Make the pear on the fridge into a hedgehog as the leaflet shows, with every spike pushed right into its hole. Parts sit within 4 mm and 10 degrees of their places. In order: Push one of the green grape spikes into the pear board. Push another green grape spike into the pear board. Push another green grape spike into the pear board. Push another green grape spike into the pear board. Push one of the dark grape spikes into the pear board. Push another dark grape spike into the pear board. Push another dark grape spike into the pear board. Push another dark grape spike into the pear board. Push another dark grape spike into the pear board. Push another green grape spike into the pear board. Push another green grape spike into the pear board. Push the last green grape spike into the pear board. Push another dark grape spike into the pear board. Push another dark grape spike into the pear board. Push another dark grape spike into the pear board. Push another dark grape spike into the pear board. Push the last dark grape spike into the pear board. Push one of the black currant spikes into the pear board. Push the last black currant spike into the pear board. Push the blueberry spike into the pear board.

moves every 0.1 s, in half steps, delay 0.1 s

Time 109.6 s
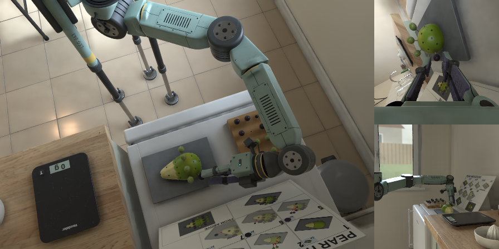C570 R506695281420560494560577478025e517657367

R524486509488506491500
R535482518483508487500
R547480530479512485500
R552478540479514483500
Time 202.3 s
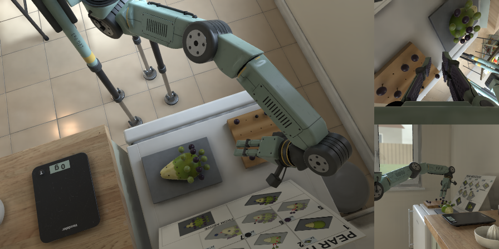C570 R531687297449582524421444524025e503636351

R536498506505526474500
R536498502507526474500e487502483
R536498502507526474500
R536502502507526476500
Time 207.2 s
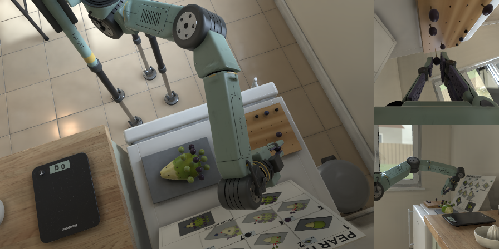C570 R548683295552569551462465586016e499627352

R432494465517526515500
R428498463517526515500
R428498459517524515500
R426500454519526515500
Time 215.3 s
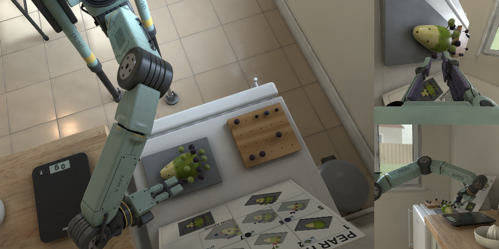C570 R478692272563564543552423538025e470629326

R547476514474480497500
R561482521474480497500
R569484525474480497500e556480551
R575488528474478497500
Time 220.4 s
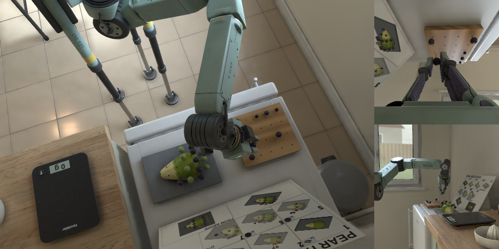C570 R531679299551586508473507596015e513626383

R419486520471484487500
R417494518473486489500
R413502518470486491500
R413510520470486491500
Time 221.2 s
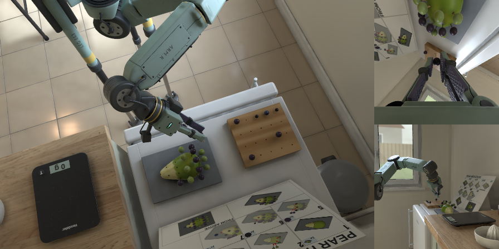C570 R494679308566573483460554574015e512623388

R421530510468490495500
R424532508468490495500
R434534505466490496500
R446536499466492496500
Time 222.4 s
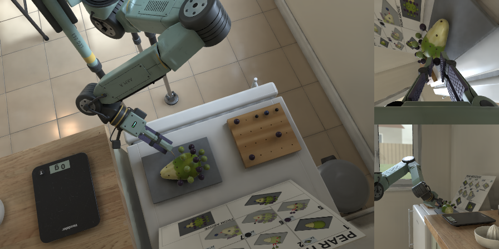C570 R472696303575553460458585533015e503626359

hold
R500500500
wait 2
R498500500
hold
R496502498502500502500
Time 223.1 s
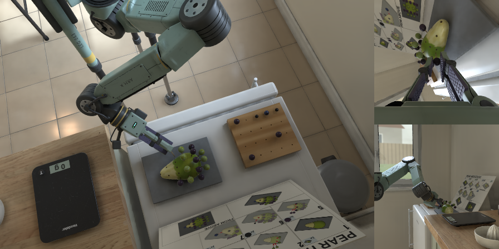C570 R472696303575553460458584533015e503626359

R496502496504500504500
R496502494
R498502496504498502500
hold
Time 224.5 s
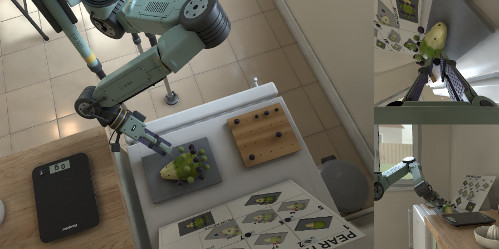C570 R471696302574556462456582535015e503626358

R504502496
R504502494
R504502494
R502502494
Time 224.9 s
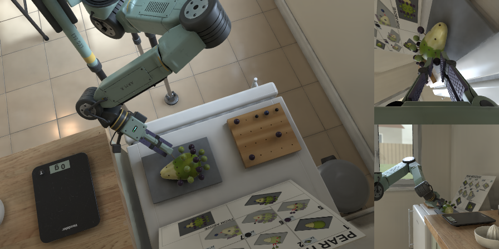C570 R472697301574556462456582535015e503627358

R502502492
R504504492500502500500
R504504492
R504506492
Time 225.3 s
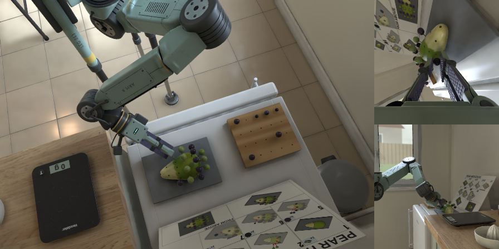C570 R473697300573556462456582536015e503627358

R506506492
R506506492
R504506492
R504504492
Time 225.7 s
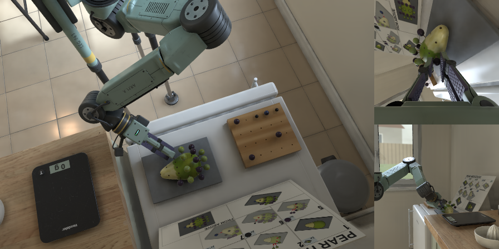C570 R474698299573556462456582536015e503627358

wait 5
R502502496
R500502498
R500502500
hold
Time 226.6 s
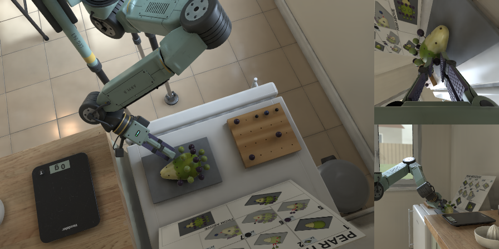C570 R474698299574556462456582536015e503627358

hold
hold
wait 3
R500500500502500500515
R500500500502500500509
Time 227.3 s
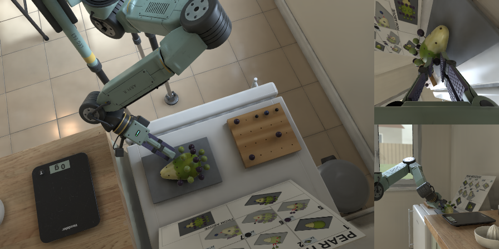C570 R474698299574556462456582536015e503627358

hold
hold
R498500500
R498498502
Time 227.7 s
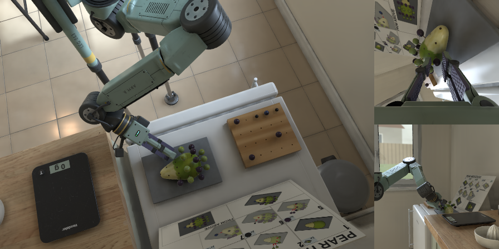C570 R474698299573556462456582536025e503627358

R496494504
R492492506
R488492507
R486492507
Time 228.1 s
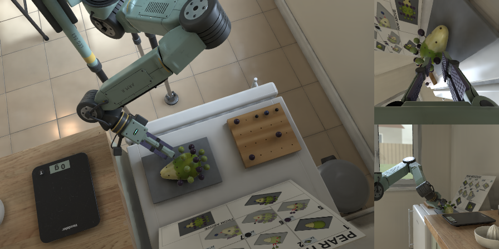C570 R472697300573556462456582536025e503627358

R486492507
R490492506
R496496504
hold
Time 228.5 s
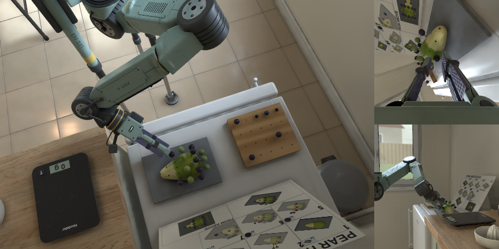C570 R470695301573556462456582536025e502626357

hold
R496498502498498504500e506508502
R494494504496496508500
R496488508493492514500
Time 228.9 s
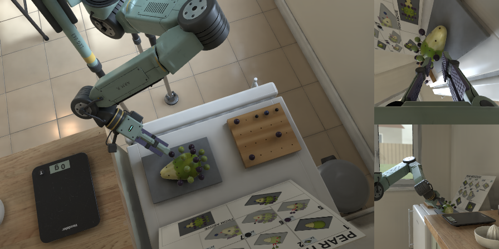C570 R469695301573557462454582535025e502626357

R502486510491486522500
R508486510489484526500
R516488511487482525500
R522488511487480525500
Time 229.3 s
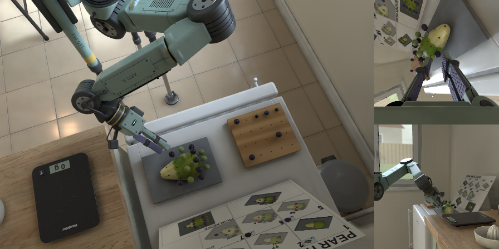C570 R470692303567566465439575524025e507628363

R526488509489480526500
R527488511491480526500
R529490511491480526500
R531490511491478526500
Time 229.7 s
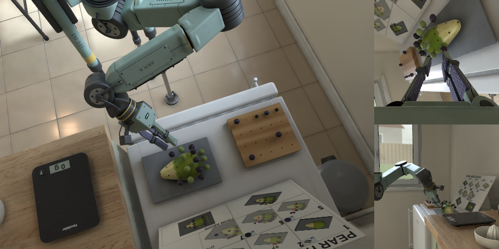C570 R475689306558575468423563508025e513633374

R533492514491478526500
R531494513493478524500e515512557
R533492514495478524500e507496558
R535492514495476524500
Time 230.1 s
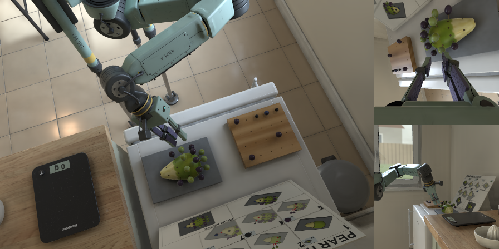C570 R482688309548583472412547490025e518638387

R537494512495476524500
R539496512495474524500
R539496512497474524500
R541496514497474522500
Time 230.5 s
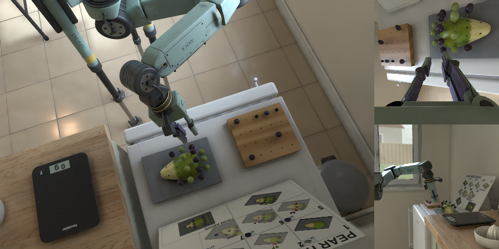C570 R491686311537590477409530472025e520641397

R541498512497474522500
R541496512499474522500
R539496514501474520500
R539498514501474520500
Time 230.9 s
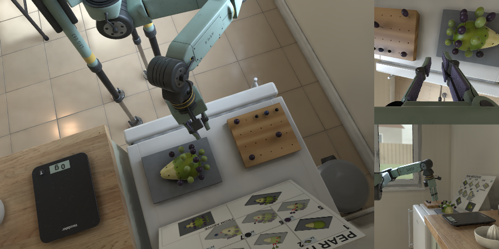C570 R500685314525595482412514454025e522646405

R537500514501474520500e497494526
R539502514503472520500e493476526
R537502512505472520500
R538504510505472520500
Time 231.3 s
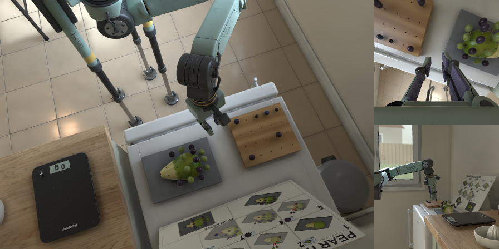C570 R508686317513598487422502437025e521645410

R538504510505472518500
R536502510505472518500
R534504510507472518500
R534506510509472516500
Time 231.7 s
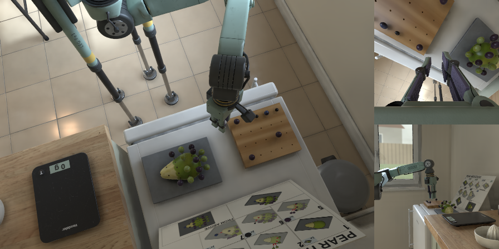C570 R516686319500600493438494422025e521646411

R534508510509472516500e496486496
R534508510509472516500e494472498
R530506509511472515500
R526508507511472515500
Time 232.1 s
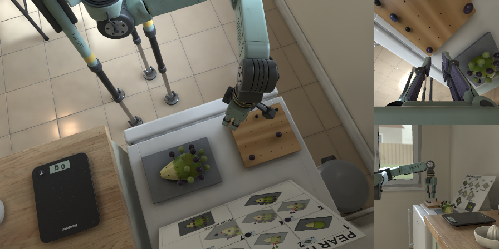C570 R523688322488599499456494410025e521644411

R524514507511472515500
R518516505511474515500
R510520504511480513500
R504526502508488506500
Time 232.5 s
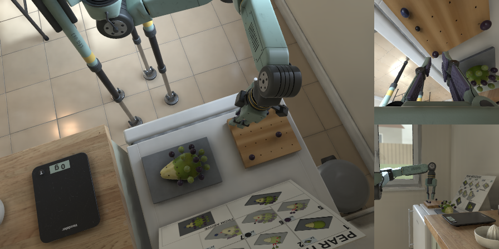C570 R528691323477597504475498403025e521645408

R502530500
R502526502
R500518502
R500510500
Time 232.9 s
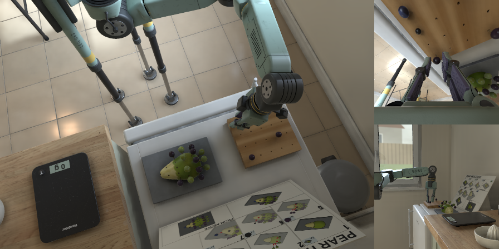C570 R528697323475597506479500402025e522647407

hold
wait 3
R500500500500500500487
hold
hold
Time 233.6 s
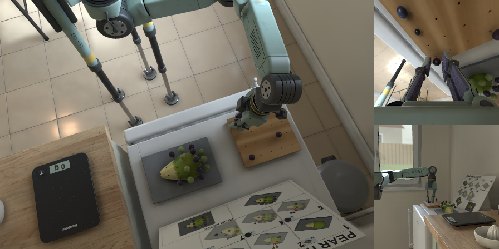C570 R528697323475597506479500402024e522648407

hold
hold
hold
hold
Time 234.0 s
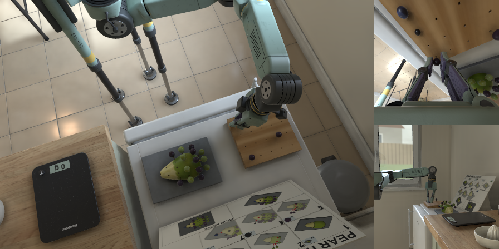C570 R528697323475597506479500402016e522648407

hold
R498490500
R498480502
R498466500
R494454496498502498500
R476444489492508492500
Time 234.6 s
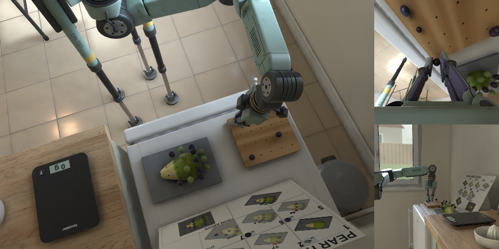C570 R528693323475597505479500402016e522646407

R455442482487514487500
R437450473485516485500
R425466466485516485500
R422480462485516485500
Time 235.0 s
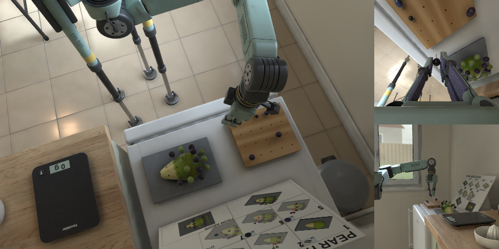C570 R519682319484599499470494405016e520639408

R420488462487516485500
R416492464487516485500
R416496466487516485500
R416502464487516483500e496490466
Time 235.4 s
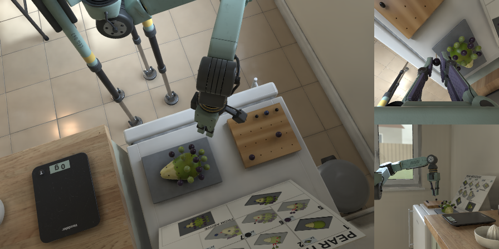C570 R502678311495599490458489410016e518634405

R422510464489516483500e504516450
R430516465491516486500
R439516467491514486500e498502454
R451516474491512486500
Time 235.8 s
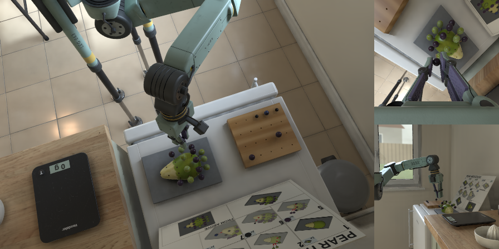C570 R484680304506598482446488417016e518634396

R461518476491512488500
R477522479492510490500
R491524484496508492500
R501520488498504494500
